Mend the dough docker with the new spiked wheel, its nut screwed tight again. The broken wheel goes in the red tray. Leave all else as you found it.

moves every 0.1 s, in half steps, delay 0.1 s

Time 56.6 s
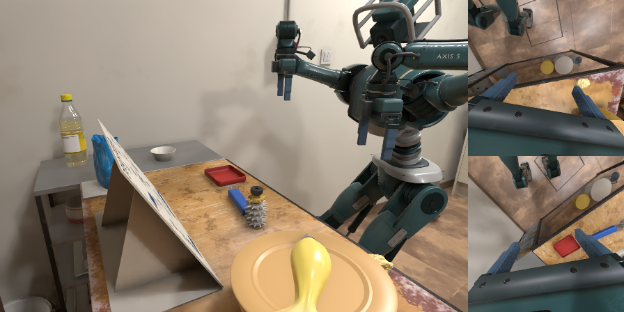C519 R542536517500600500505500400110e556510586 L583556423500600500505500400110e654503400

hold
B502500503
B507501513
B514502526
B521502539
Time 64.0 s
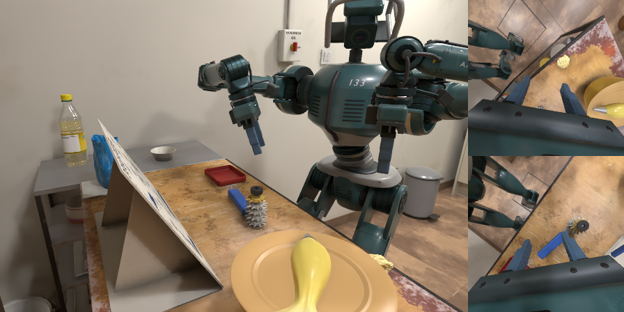C519 R516562443533594491474500403060e478520520 L573555395500600500449500414060e645514379

R486528511496532489500 L452498512500540500500e451484496
R486528511496530489500 L453500514500540500500
R486528511496530489500 L451500515501538502500
R486528511495532491500 L450500513501538502500
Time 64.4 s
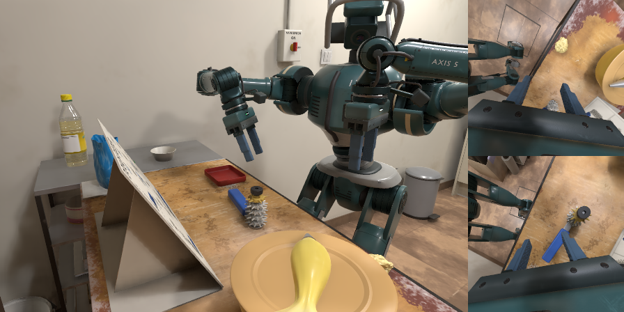C519 R513567445537591482456500410060e476524527 L564555398500600500429500429060e637512379

R486528511495532491500 L451500511500540500500
R486526511494530490500 L451498511498540501500
R483526510492532491500 L448498510498540501500
R484526509493532492500 L449498512500540500500e450492506
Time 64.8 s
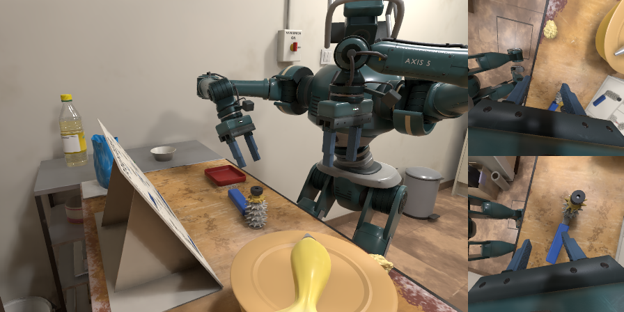C519 R509574447537587467434500425060e475529539 L552555400500600500410500456060e623511379

R484526509493530492500 L452498512500538500500
R484526509491530493500 L452498512501538502500
R483524510491530493500 L452500512501538502500
R484524509491528493500 L456498512500536500500
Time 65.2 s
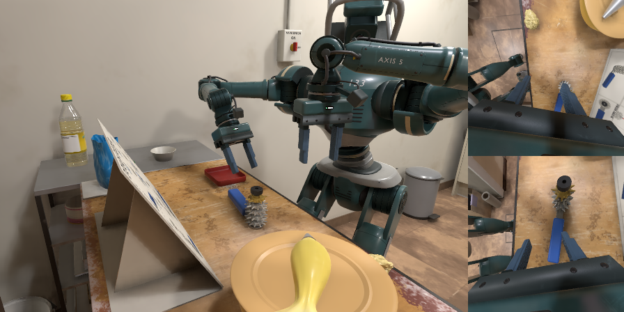C519 R506579449533583455419500441060e475533548 L542554403500600500402500483060e613510381

R486522508492526495500 L459500510498532501500
R488520507492522495500 L466498509498528501500
R488516507494520497500 L470498508500526500500
R488516507495518499500 L472498507500522500500
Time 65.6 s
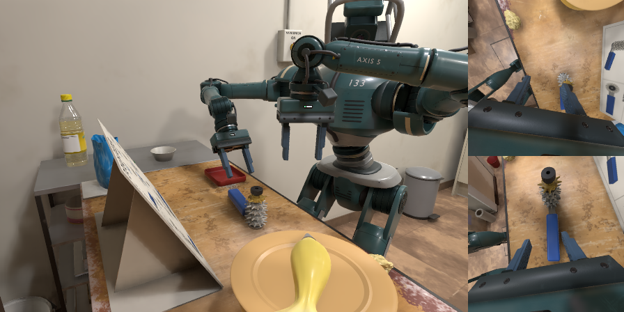C519 R504583451528579446411500454060e476534554 L535554405500600500400500502060e607510382

R490514506495516499500 L474500506501518502500e479494508
R493512504496512498500 L480500505501516502500
R495510503496510498500 L486500504500512500500
R495510503497508499500 L490502503500510500500
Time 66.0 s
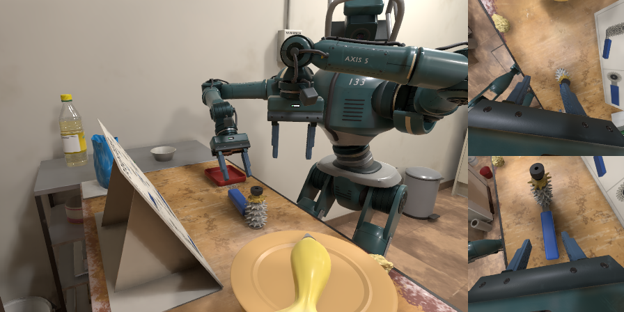C519 R502586452523577440407500464060e478536558 L530554406500600500401500516060e601510384

R495506503 L491500501500506500500
R498502501500502500500 L496498500500504500500
R499500498500502500500
R500500500 L500500500
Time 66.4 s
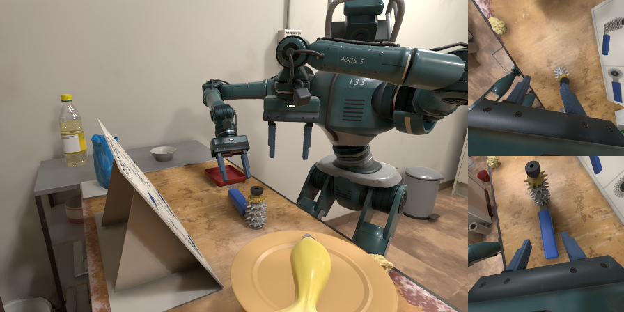C519 R501587452521577439406500467060e478536559 L529554407500600500402500520060e600510385

R500500500
hold
L498500501500502500500
R500502500 L499502503500504500500
R502502499 L498502504500508500500
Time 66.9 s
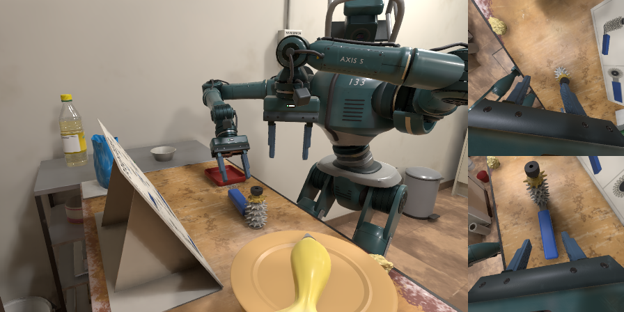C519 R501587452521577439406500467060e478536559 L529554407500600500402500520060e600510385

R502504499 L495504503500512500500
R501506497 L493506504500516500500
R501508497 L491508505500522500500
R501510497 L491510508500526500500
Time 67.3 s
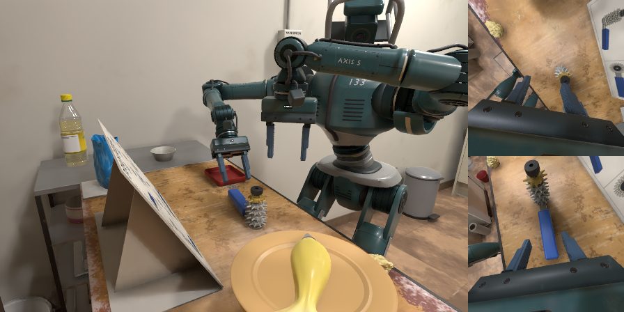C519 R501588452521577439406500467060e478537559 L528555407500600500404500530060e598511385

R502512496 L487512510500532500500
R502512496 L487512510500534500500
R502512496 L486514508500536500500
R501512497 L488514507501536502500
